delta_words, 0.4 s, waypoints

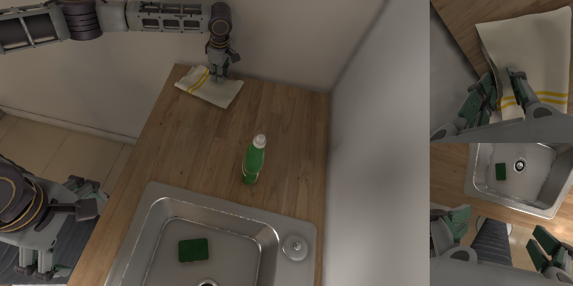R -234 451 81, 0 100 0, -25 0 -97, 112. L 27 691 694, 2 100 2, -43 3 -90, 34. Camera 1625, 1 87 49, 100 -2 0

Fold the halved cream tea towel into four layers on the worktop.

R right 0 tipaway 0 open 1 L left 4 down 2 near 8 ccw 1 close 30
